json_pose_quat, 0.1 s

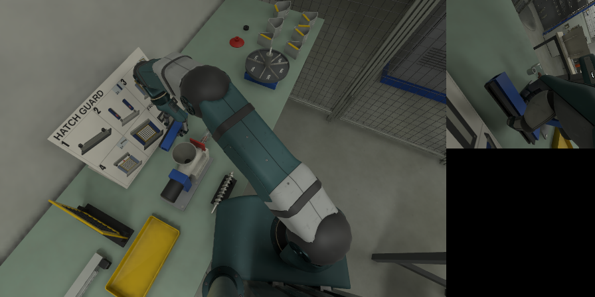R 431 400 74, -22 27 -94, -27 -94 -21, 34, tips 16 21 124, 21 70 126, 4 70 126. Base. Camera 2 178 799, 44 3 -90, 8 -100 0
{"arm": {"position": [0.431, 0.400, 0.074], "rotation": [0.122, -0.977, 0.121, 0.127], "gripper": 0.034, "thumb": [0.016, 0.021, 0.124], "index": [0.021, 0.070, 0.126], "middle": [0.004, 0.070, 0.126]}, "base": [0.000, 0.000, 0.000]}

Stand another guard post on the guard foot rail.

{"arm": {"position": [0.431, 0.413, 0.094], "rotation": [0.179, -0.976, 0.066, 0.104], "gripper": 0.019, "thumb": [0.016, 0.043, 0.118], "index": [0.020, 0.055, 0.122], "middle": [0.004, 0.062, 0.123]}}
